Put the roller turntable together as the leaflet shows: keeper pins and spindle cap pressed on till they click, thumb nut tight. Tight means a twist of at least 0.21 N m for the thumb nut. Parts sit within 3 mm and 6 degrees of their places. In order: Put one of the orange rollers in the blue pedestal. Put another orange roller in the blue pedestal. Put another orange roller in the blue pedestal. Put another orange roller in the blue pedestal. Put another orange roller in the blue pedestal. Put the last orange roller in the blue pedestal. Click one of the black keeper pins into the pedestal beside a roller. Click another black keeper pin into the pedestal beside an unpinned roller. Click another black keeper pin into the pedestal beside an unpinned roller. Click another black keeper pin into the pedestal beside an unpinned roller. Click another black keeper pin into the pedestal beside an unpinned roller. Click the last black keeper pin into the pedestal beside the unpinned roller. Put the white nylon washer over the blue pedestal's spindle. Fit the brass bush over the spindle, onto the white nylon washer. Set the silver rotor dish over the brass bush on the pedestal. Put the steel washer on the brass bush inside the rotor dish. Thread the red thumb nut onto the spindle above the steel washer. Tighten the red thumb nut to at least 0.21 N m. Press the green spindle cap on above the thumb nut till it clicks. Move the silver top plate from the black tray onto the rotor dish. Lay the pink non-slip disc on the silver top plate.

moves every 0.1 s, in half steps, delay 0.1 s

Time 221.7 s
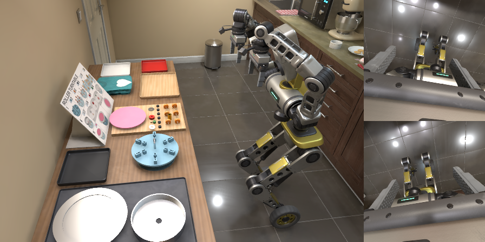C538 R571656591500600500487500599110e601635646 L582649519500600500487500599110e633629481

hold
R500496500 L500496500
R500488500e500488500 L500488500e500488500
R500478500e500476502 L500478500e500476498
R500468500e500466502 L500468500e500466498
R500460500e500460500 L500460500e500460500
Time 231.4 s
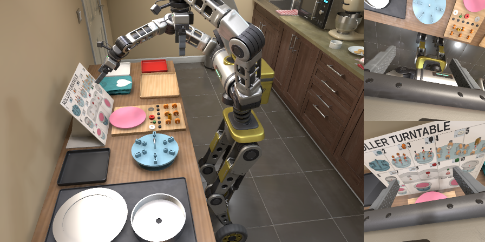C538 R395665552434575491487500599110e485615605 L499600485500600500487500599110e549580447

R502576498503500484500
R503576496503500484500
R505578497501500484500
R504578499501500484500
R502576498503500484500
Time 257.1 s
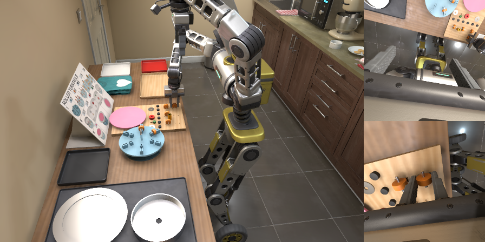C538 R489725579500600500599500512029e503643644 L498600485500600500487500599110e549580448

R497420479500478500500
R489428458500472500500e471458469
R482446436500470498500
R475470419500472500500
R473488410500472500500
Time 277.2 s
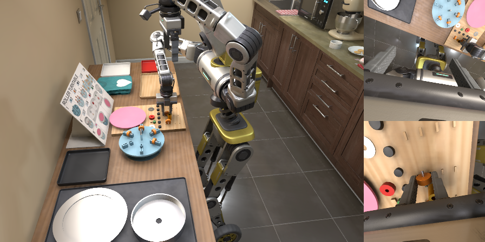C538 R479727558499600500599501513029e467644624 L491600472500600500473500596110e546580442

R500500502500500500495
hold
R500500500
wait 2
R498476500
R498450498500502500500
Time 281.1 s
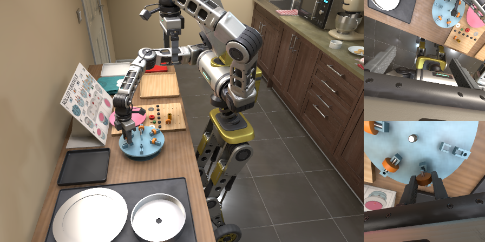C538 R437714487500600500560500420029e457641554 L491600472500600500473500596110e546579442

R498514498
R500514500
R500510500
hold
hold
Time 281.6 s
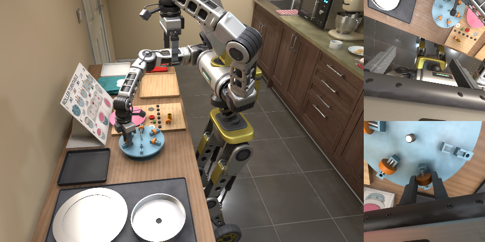C538 R437716487500600500560500420029e458643554 L491600472500600500473500596110e546579442

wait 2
R500502500
R500508502
R500512502
R500510502
hold
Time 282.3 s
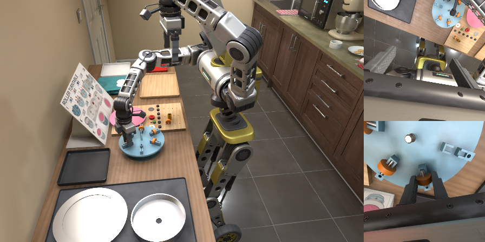C538 R437718487500600500560500420029e457643554 L491600472500600500473500596110e546579442

hold
hold
R500498500500500500514
R500500500500500500509
hold
hold
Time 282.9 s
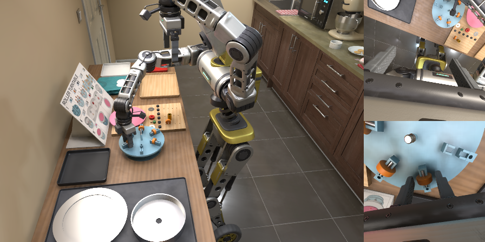C538 R437718487500600500560500420038e457644554 L491600472500600500473500596110e546579442

hold
hold
R500476500
R504450501500498500500
R512430510500486500500
R524424526500472500500
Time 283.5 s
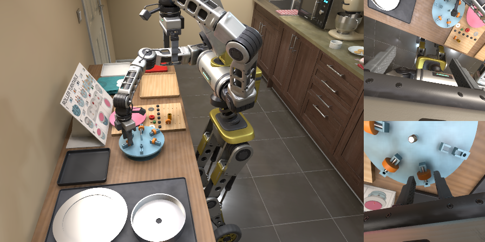C538 R438709488500600500564500423038e457639556 L491600472500600500473500596110e546579442

R540444549500466500500
R556474566500466498500
R563492574502466498500
R563496574502466500500e500476571
R564500574500464500500
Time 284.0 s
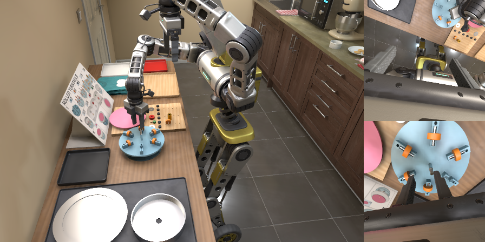C538 R451701503500600500583500444038e455631571 L491600472500600500473500596110e546579442

R564502576500464498500
R564502578502466498500
R564502578502466498500
R566502576500466498500
R566508576500466498500
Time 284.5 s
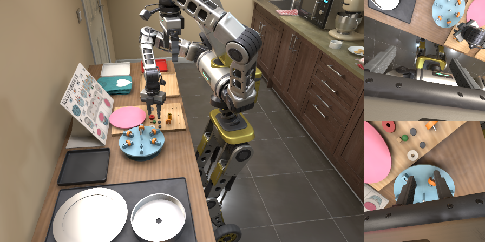C538 R468701524499600500597501474038e456628591 L491600472500600500473500596110e546580442

R563526570502464498500e512506551
R555546560502464500500
R538568541500466500500
R522582524500468498500
R510564512500480498500
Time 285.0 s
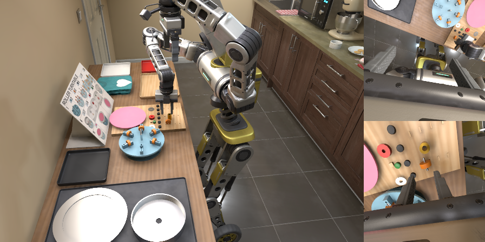C538 R481713539500600500600500506038e458632603 L491600472500600500473500596110e546580442

R503534505
R500514500
hold
R500500500
hold
R500502500
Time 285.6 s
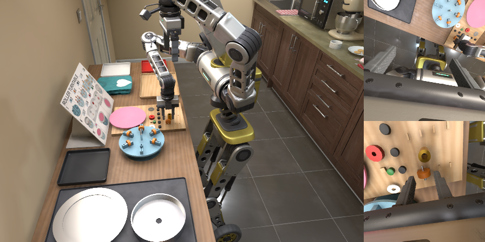C538 R482720540500600500599500512038e457638602 L491600472500600500473500596110e546580443

R498512500
R498524498e496508487
R498532498
R498530500
R500520502
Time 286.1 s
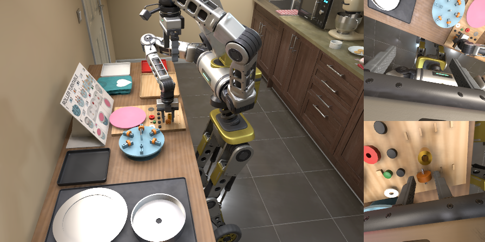C538 R482725540500600500599500512038e456640601 L491600472500600500473500596110e546580443

hold
hold
hold
R500498500502498500495
hold
R498500500500500500495
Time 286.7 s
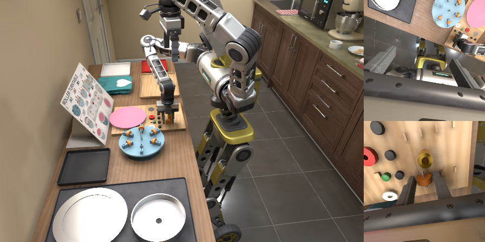C538 R482727540500600500599500513033e456642600 L491600472500600500473500596110e546580443

hold
R500500500500500500495
hold
R500500500500500500495
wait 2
R502476500
R502450498
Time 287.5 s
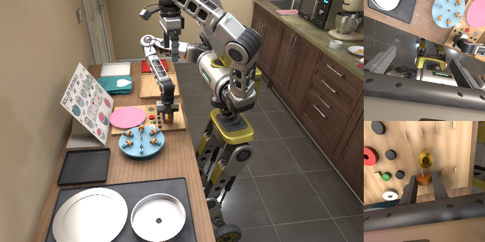C538 R482727540500600500599500513029e456642600 L491600472500600500473500596110e546580443

R499426494
R494412487
R485416469500500500500e506446487
R474430449
R467450431
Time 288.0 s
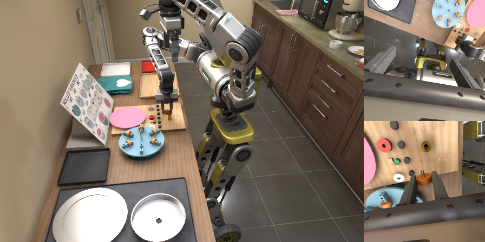C538 R480706535500600500599500513029e458628599 L491600472500600500473500596110e546580442

R463472421
R458488414
R456496411
R454500411
R454500411
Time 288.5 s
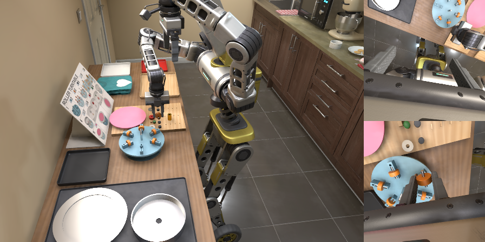C538 R470700515500600501599500513029e455627583 L491600472500600500473500596110e546580442

R454502413
R456502415
R458504414
R460510414
R467536431
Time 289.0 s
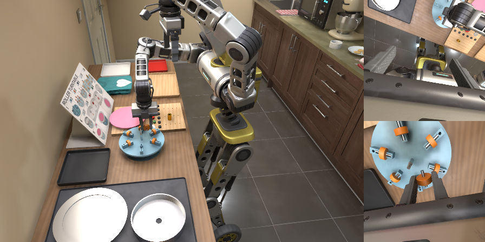C538 R458701489501600501599499513029e457633557 L491600472500600500473500596110e546580442

R476562453498502502500
R486560477
R495542493500500502500
R500522500
hold
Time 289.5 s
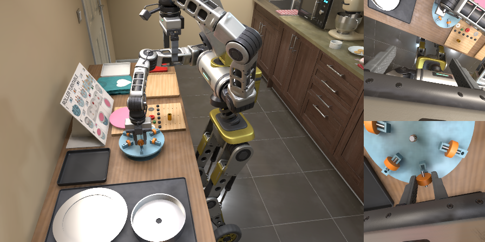C538 R454712480500600500599500512029e459641550 L491600472500600500473500596110e546580442

hold
hold
R498502502
R498504502
R500510502
R500514500e502500498
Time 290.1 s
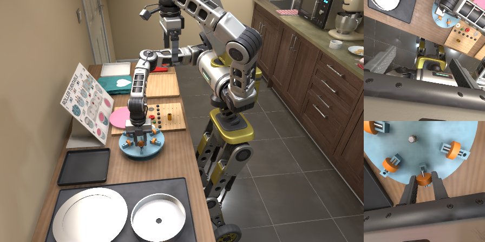C538 R454713480500600500599500512029e459642550 L491600472500600500473500596110e546580442

R500514500 Le500500500
R502512498
hold
R500504500
hold
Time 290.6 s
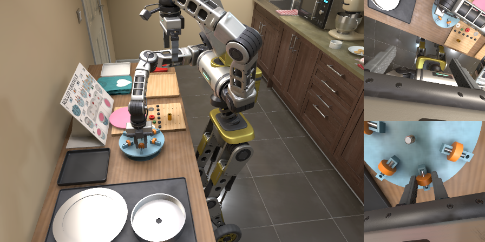C538 R454717480500600500599500512029e459642549 L491600472500600500473500596110e546580442

hold
R500500500
R500504502
R500508502
R500512500
hold
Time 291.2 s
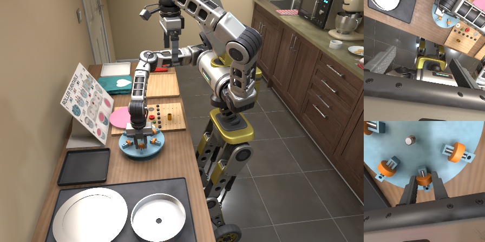C538 R454718480500600500599500512029e459642549 L491600472500600500473500596110e546580442

hold
R500502500
hold
R500502500500500500515
R500502500500500500509
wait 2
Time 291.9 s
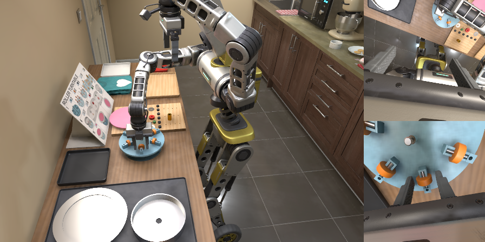C538 R454719480500600500599500512038e459643549 L491600472500600500473500596110e546580442

hold
hold
R502476500
R502450502
R502430513
R507426528500500500503
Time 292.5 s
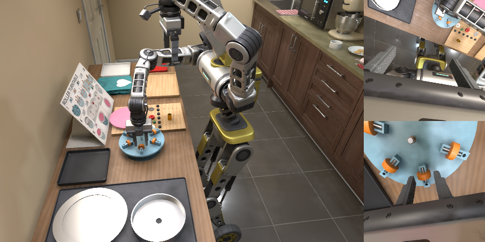C538 R454709481500600500599500512038e459638551 L491600472500600500473500596110e546580442

R511444553
R513468577500500498495
R513486591
R512496593500500500496
R515500592
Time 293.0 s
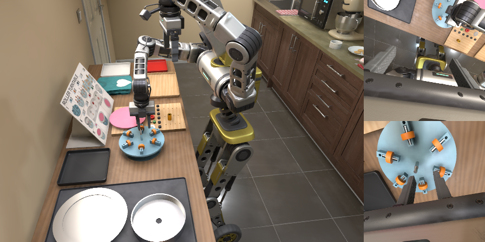C538 R457701501500600499599500512032e455630572 L491600472500600500473500596110e546580442

R517498590502500498497
R515500590502500498500
R515502592
R516502594
R514500596500500500495
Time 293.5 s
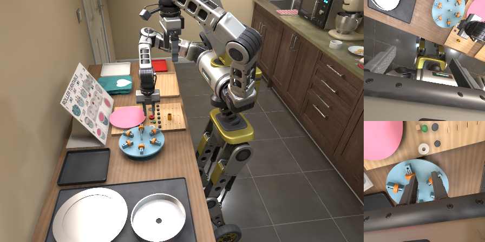C538 R461701526500600500599500512029e457629596 L491600472500600500473500596110e546580442

R514500596e534500595
R516502596
R516508594
R515518590502500498500
R513540577
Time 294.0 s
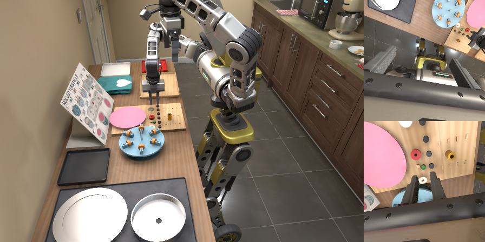C538 R464702550500600499599501512024e466631618 L491600472500600500473500596110e546580442

R511560565
R509578544e519534530
R506586525
R502572511
R502552502
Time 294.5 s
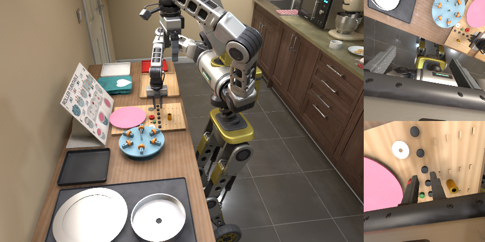C538 R467722563500600500599500512024e473642630 L491600472500600500473500596110e546579442

R500526498
hold
hold
R500504500
R500510498
R500512498
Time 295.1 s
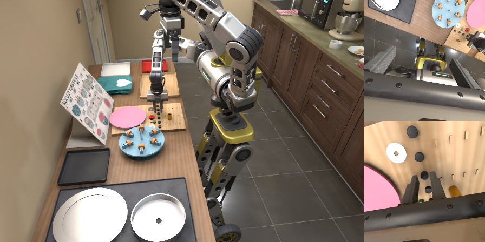C538 R467725562500600500599500512024e472643629 L491600472500600500473500596110e546579442

R498510498
R498510500
R500510500
hold
R500502500
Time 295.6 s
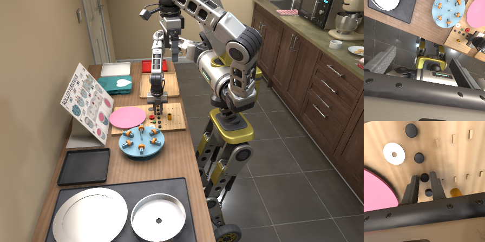C538 R467729562500600500599500512024e471645628 L491600472500600500473500596110e546579442

hold
hold
R500500500500500500476
hold
hold
hold
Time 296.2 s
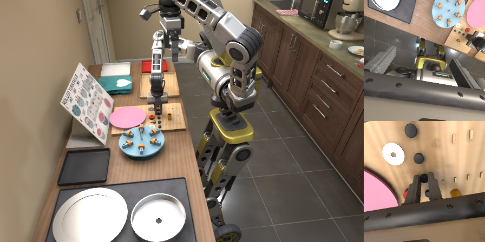C538 R467729562500600500599500512016e471645628 L491600472500600500473500596110e546579442

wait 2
R500492498
R500486498
R500484500
R500484500
R500472500
R500456500e509476508
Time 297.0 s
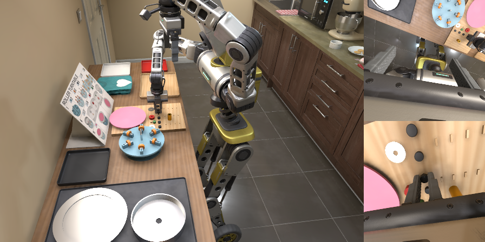C538 R467726562500600500599500512016e471644629 L491600472500600500473500596110e546579442

R497434493
R495416483
R494416462
R494430442
R488450425e455460429
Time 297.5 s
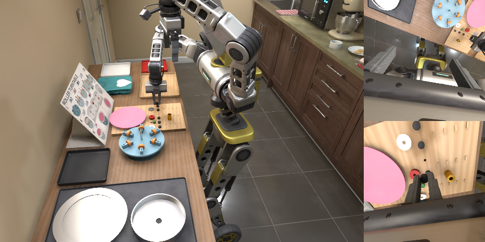C538 R466707558500600500599500512016e472635628 L491600472500600500473500596110e546580442

R485470412
R486486406
R486494404
R486498402e466490403
R484500402
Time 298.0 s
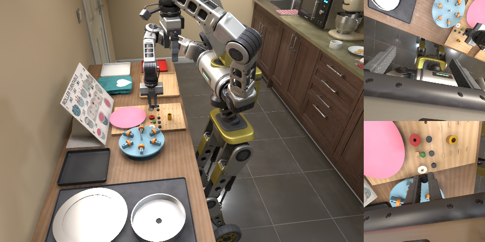C538 R462699532500600501599499512016e458628599 L491600472500600500473500596110e546580442

R484502402
R484502402
R484500404
R486502406
R486500404
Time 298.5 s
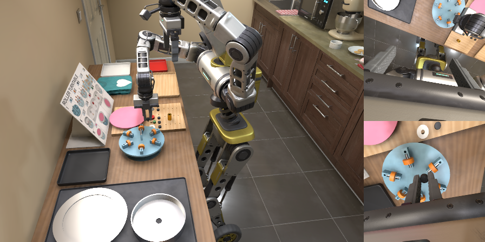C538 R459700508501600501599499512016e455629578 L491600472500600500473500596110e546580442

R484500402
R484500404
R483508408
R486534425
R489560447
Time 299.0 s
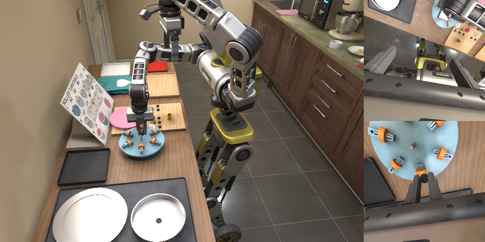C538 R456701479501600501599499512016e460636548 L491600472500600500473500596110e546580442

R491554472
R495534491
R498514502
hold
hold
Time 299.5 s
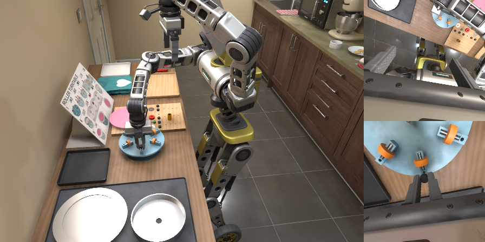C538 R455711474500600500599500512016e462641544 L491600472500600500473500596110e546580442

hold
R500502502
hold
R500506502
R500508500
R500508500
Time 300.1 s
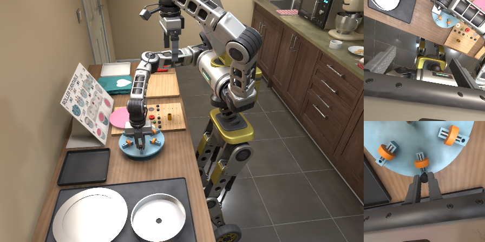C538 R454712474500600500599500512016e462642544 L491600472500600500473500596110e546580442

R500506500
R500504500
hold
hold
R502502498
hold
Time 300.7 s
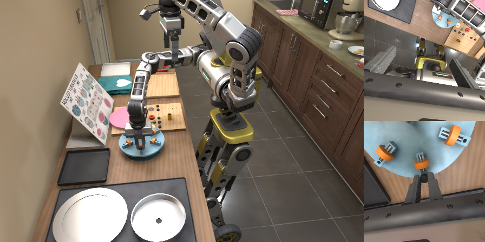C538 R454713474500600500599500512016e462642544 L491600472500600500473500596110e546580442

R502504500
R500506500
R500506500
R502506498
hold
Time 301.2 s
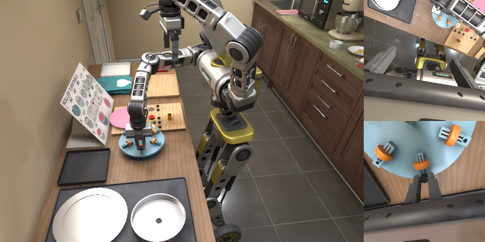C538 R455714474500600500599500512016e462643544 L491600472500600500473500596110e546580442

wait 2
R502506500
R500508500
R500508498
R500508498
hold
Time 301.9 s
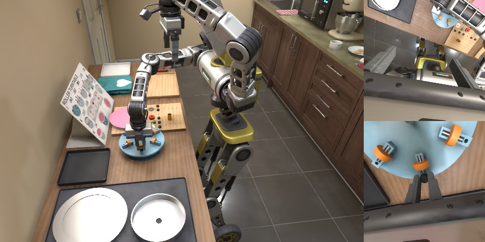C538 R455714474500600500599500512016e462643544 L491600472500600500473500596110e546580442

hold
R502508498
R502512500
R502514500
R502516498
R502516498
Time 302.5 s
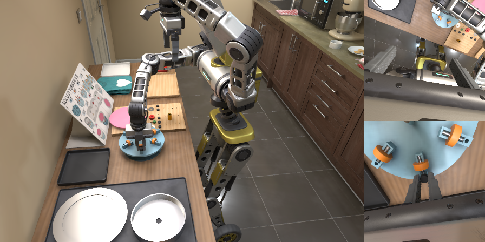C538 R455715474500600500599500512016e462644544 L491600472500600500473500596110e546580442

R502514500
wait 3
R502514500
R502518500
hold
hold
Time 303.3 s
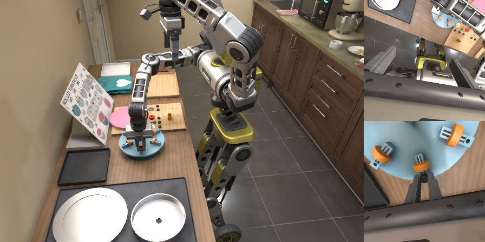C538 R455716474500600500599500512016e462644544 L491600473500600500473500596110e546579442

hold
R502512500
R502506500
R502500498
R502496498
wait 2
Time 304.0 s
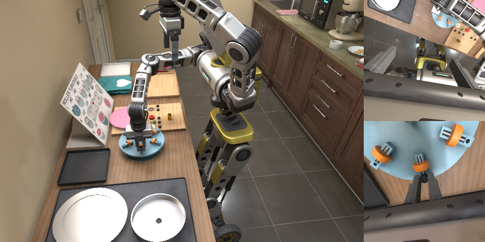C538 R455716474500600500599500512016e462644544 L490600472500600500473500596110e546580442

R502496498500500500514
R502496498500500500509
hold
hold
hold
hold
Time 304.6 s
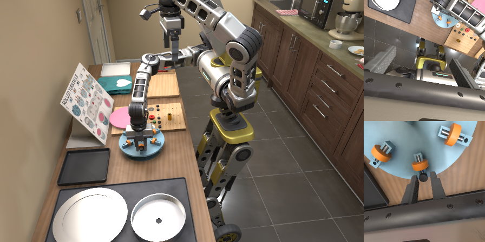C538 R455715474500600500599500512025e462644544 L491600472500600500473500596110e546580442

hold
R500476502e499482504
R499450504
R503434519
R507434540
R507456564
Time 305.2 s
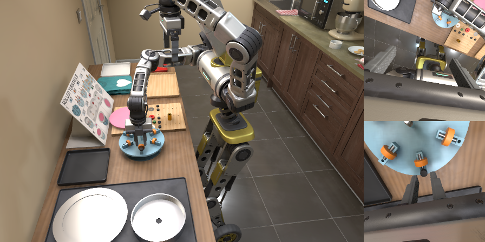C538 R455706476500600500599500512025e461638546 L491600472500600500473500596110e546580442

R508482585
R506496594
R504500596e486480593
R508502597
R510502597
